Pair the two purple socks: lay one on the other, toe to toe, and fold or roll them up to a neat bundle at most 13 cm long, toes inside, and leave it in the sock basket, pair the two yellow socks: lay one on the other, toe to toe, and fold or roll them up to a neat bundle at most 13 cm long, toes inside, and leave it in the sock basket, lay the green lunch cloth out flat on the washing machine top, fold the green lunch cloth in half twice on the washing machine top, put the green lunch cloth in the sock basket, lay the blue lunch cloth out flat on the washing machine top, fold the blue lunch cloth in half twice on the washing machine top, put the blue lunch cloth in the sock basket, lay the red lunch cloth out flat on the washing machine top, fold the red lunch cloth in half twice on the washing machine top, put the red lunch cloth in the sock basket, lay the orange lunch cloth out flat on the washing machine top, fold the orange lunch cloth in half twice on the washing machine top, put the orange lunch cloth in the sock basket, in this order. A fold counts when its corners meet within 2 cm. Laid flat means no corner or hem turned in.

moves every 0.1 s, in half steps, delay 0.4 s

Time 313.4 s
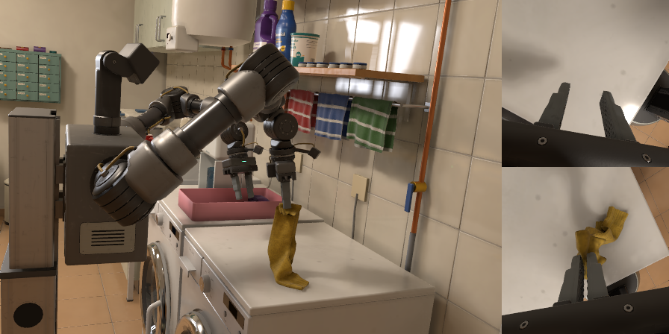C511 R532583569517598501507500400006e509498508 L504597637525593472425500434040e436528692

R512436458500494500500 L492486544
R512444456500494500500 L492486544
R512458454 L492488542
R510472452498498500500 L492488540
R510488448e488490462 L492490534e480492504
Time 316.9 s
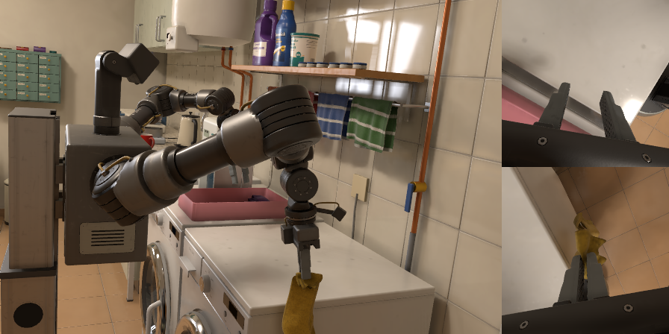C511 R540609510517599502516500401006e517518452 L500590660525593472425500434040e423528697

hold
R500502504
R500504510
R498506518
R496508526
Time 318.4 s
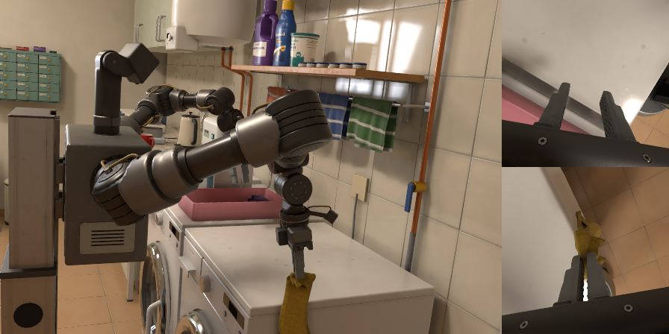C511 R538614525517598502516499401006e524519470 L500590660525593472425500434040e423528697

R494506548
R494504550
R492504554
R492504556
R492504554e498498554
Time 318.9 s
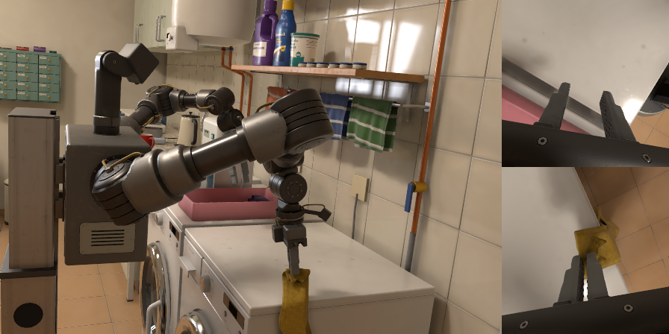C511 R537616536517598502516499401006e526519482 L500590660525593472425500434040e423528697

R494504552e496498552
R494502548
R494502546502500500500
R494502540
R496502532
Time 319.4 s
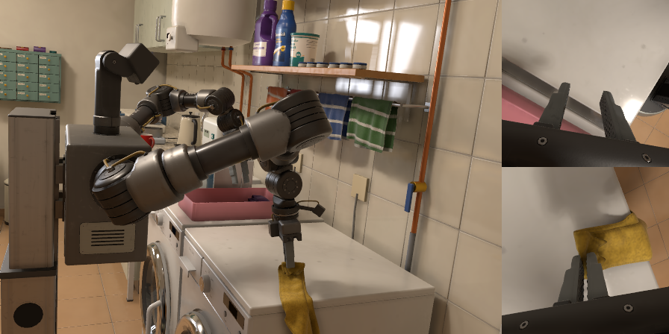C511 R535617549517599502516499401006e526519494 L500590660525593472425500434040e423528697

R496502522
R498500514
R500500506
R500500502
hold
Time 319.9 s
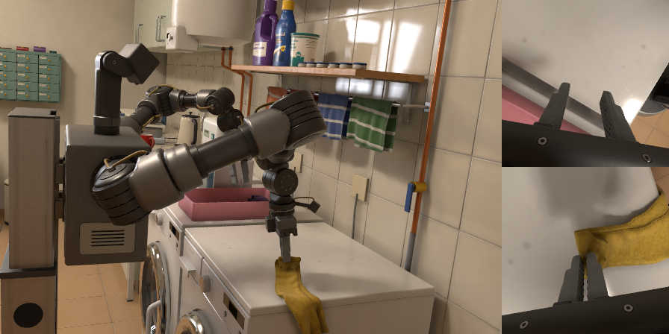C511 R534618560517599503516500401006e526520505 L500590660525593472425500434040e423528697

hold
hold
hold
hold
hold
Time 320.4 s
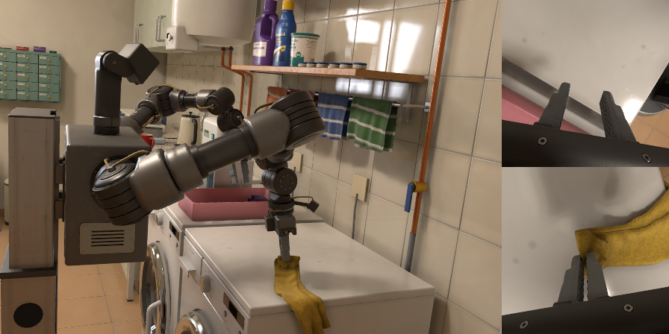C511 R534618562517598503516500401006e526521506 L500590660525593472425500434040e423528697

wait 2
R500500502
R498500506
R496500514
R496500520
R496500528500502500500
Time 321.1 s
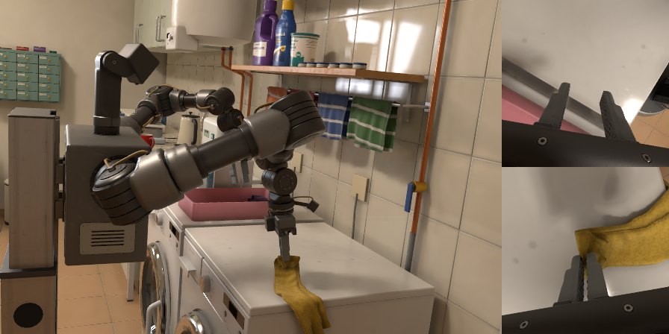C511 R534618562517598503516500401006e526521506 L500590660525593472425500434040e423528697

R494500532
R492502536500502500500
R492502540
R492502544500502500500
R492500546e484500548
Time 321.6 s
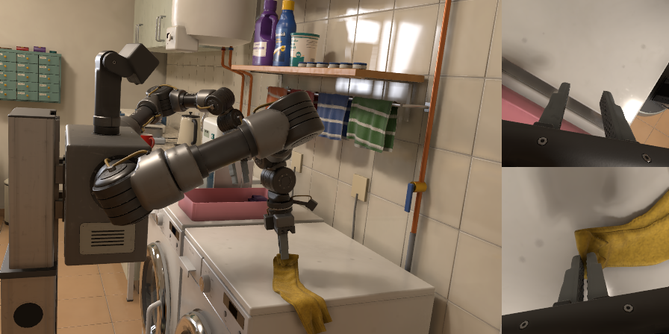C511 R533618566517598503515500401006e525521509 L500590660525593472425500434040e423528697

R492500548500502500500
R492500550500504500500
R492502550
R490502552
R490502550500502498500
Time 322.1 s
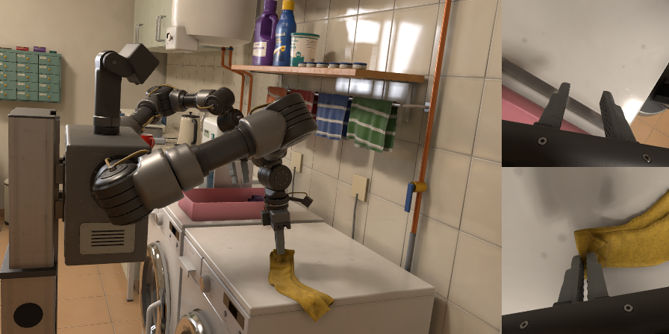C511 R531619577517599502514500401006e522522522 L500590660525593472425500434040e423528697

R492502548
R492500546502502500500
R492500542502502500500
R494500538
R494502534500502500500
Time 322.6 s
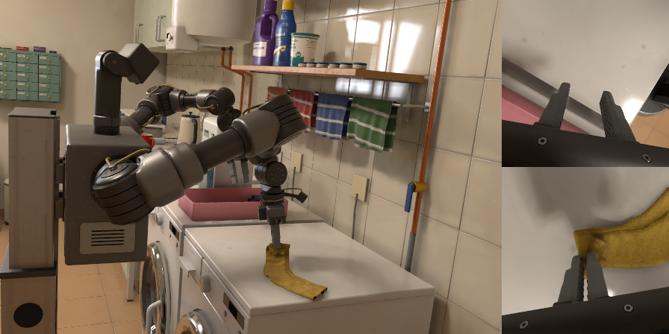C511 R529619590518598501511499401006e517525534 L500591660525593472425500434040e423528697

R494500530
R494500524500502500500
R498500516
R498502510
R500500504
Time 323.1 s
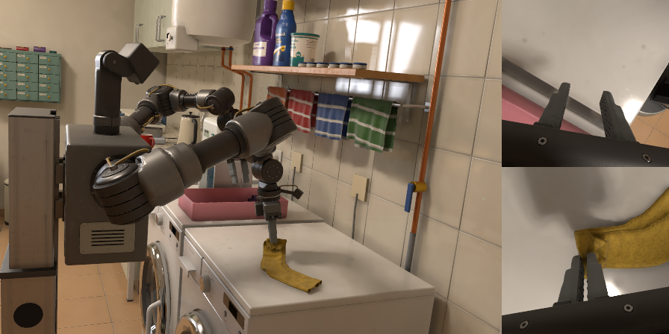C511 R527619600517599501510500400006e513527543 L500590660525593472425500434040e423528697

hold
hold
hold
R500496496
R502492490500498498500
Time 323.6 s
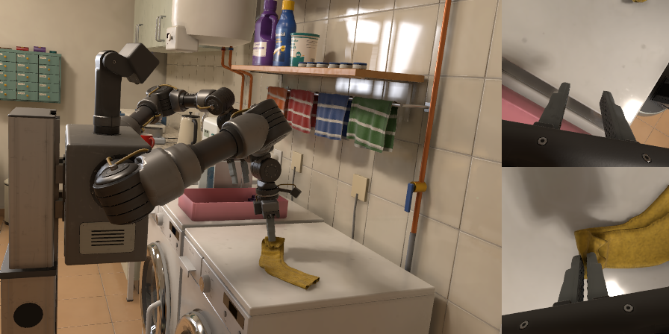C511 R527620603517598501509500400006e512528545 L500590660525593472425500434040e423528697

R504488480500496498500
R506484474500494498500
R506482468500492496500
R506482464500490496500e508470464
R508484462500490496500
R508490464502490494500
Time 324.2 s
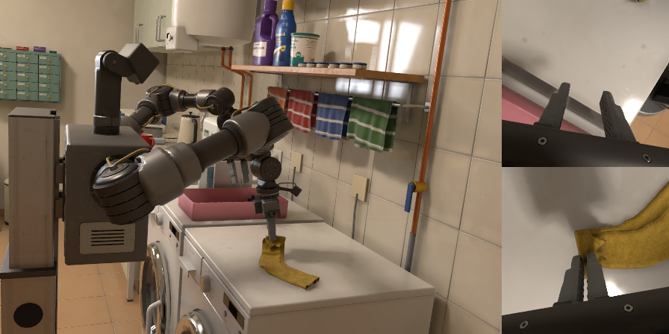C511 R527617600518598502512500401006e513526541 L500590660525593472425500434040e423528697

R508498464502490494500
R508504462502488494500
R510508460502486492500
R510512460502484492500
R510516462502486492500
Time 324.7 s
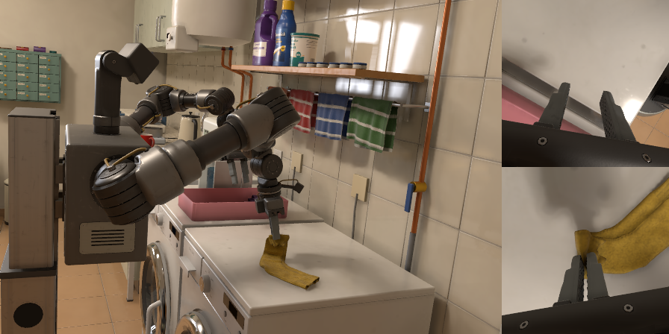C511 R529614592523597504520500402006e515521534 L500590660525593472425500434040e423528697

R510520464502490492500
R508526466502492494500
R506530470502494496500
R506534472500496496500
R508536476500496496500
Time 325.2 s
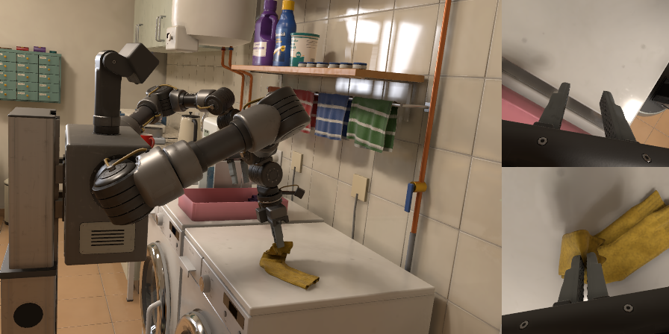C511 R531617582528595509531500405006e519520525 L500590660525593472425500434040e423528697

R506530480
R504522486502498498500
hold
R498504498
hold
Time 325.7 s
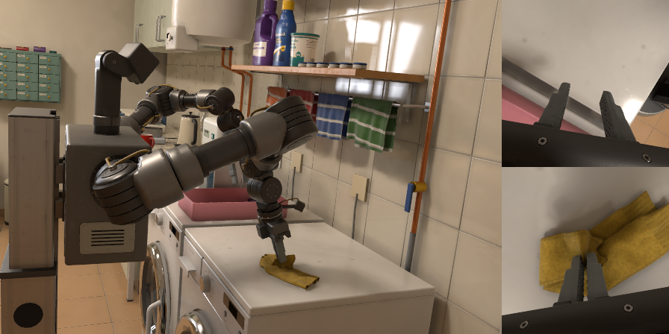C511 R533626575531594511536500407006e524525519 L500590660525593472425500434040e423528697

hold
hold
R502500498500500500503
R502500496500500500511
R502500492
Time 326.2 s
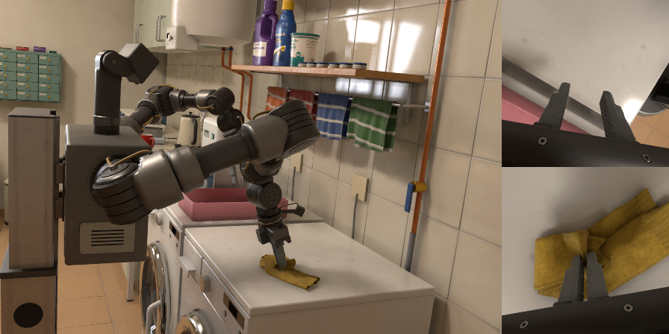C511 R533627574532594512536500407006e525526518 L500590660525593472425500434040e423528697

R504500490500500500509
R504498490
R504498488500500500508
R504498488e498492492
R504496490
R504490492
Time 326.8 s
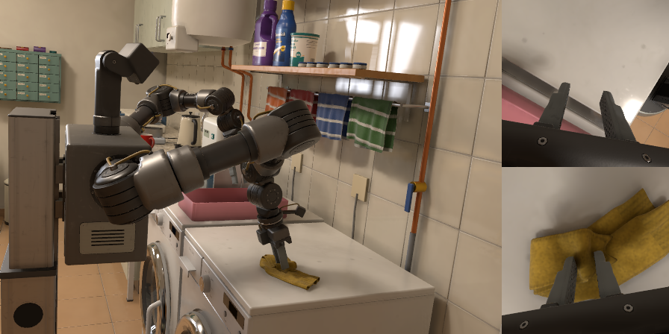C511 R534628573532594512536500407026e526526517 L500590660525593472425500434040e423528697

R504484492498500502503
R504474492498500506500
R504466494498500506500
R504460494498500506500
R504462494498500506503
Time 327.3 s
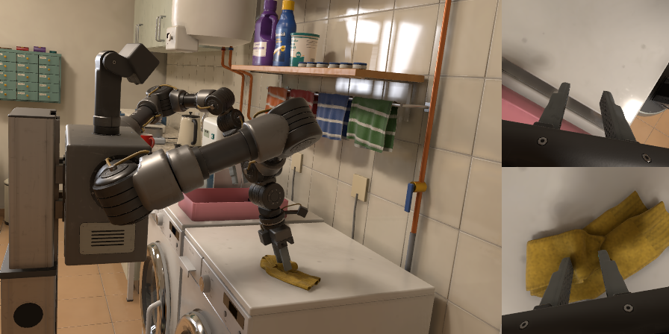C511 R535626570532594512536500407034e525524515 L500590660525593472425500434040e423528697

R504470496498500506500
R502478498498500504500
hold
R500496500
hold
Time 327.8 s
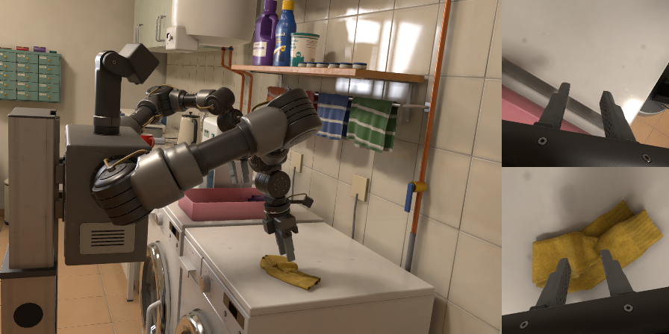C511 R536618569527596511536500407040e524519510 L500590660525593472425500434040e423528697

hold
R502500496500498500500
R504502492498496502497
R508504486498494504500
R510506480498490506500
R514506472496488508500
